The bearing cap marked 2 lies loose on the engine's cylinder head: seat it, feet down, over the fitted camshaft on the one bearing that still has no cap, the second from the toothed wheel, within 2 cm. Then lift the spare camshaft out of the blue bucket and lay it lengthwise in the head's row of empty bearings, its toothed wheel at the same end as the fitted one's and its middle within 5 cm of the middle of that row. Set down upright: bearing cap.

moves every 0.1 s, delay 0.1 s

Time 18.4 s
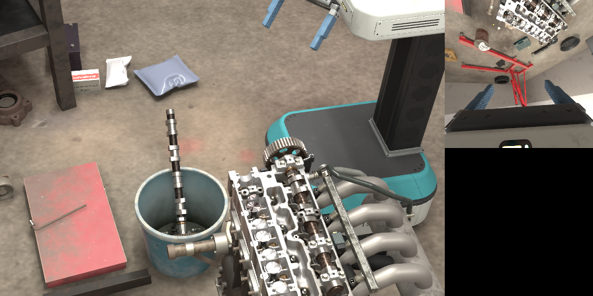C546 R538730543454566441575493434110e593633644

hold
R499504500498505496500
R498509499494513490500
R496516498490522483500
R495522497487530477500
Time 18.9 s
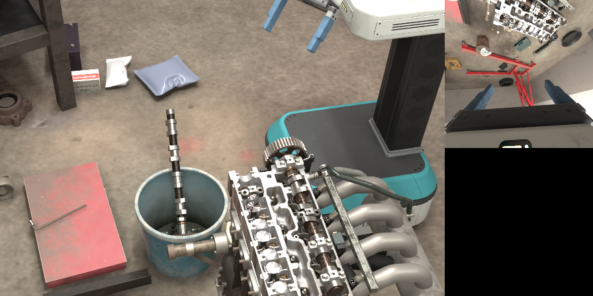C546 R538733542453568443564482426110e593633642

R495526497485535474500
R495527497484537473500
R495527498484539474500
R494526498485540475464
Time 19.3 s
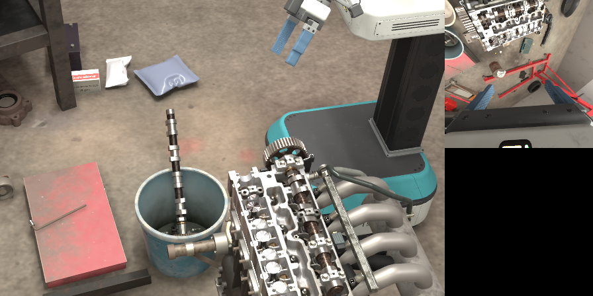C546 R535743541455575452507450414110e589637634

R495527497485540475500
R496527497485540476500
R496526497485541477500
R496526497486541477500
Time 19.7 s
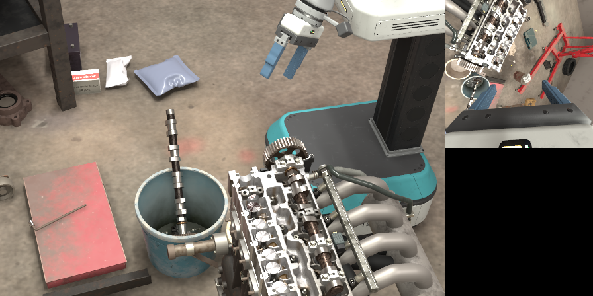C546 R533755540459583462441444442094e585642625

R495526497487541477500
R496526497487542478500
R496525496487543479500
R497525496488543479500
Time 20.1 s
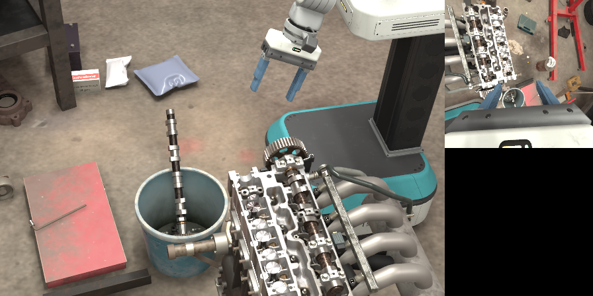C546 R531766538467589469406465501074e580648618

R496525496489543479500
R496525496489543480500
R497525496490544480500
R497525496490544480500
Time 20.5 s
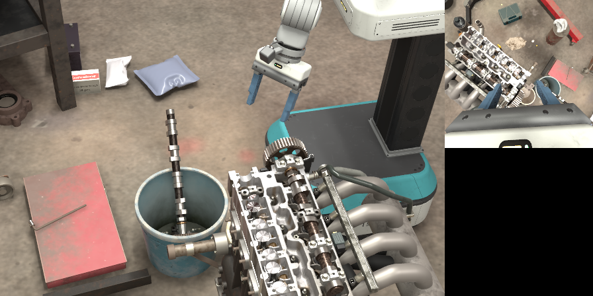C546 R529778536478594473427503568074e572658610

R497524495491544480500
R496524495492544479500
R496524495492544479500
R497524495493544479500
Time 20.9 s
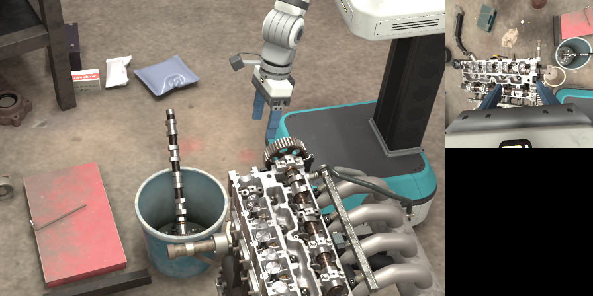C546 R528788534489596473479525595074e568664606

R497524495494544479500
R497524495494544479500
R496524494494544479500
R496523494495544479500
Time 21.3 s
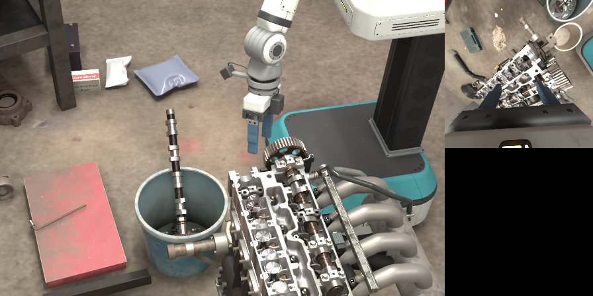C546 R527798532500595468549527583074e561672603

R496522494496542479500
R496520495497539480500
R496516496497531484500
R498512497498522488500
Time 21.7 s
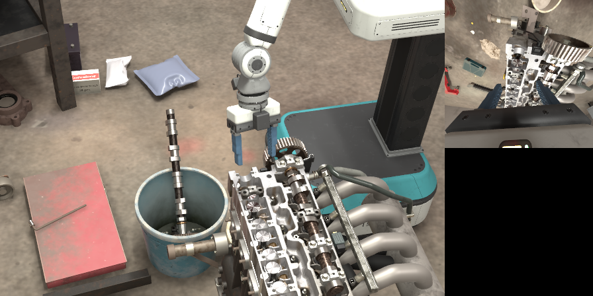C546 R525807529508592462592508537074e555681601

R499506498499513493500
hold
R500500500
hold
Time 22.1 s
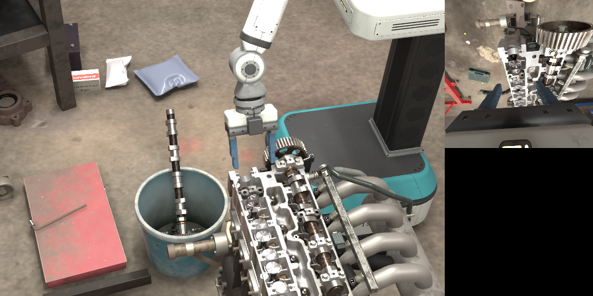C546 R524810529510591459598500522074e553684600

hold
R500506498
R499515494
R498524490
R497527488
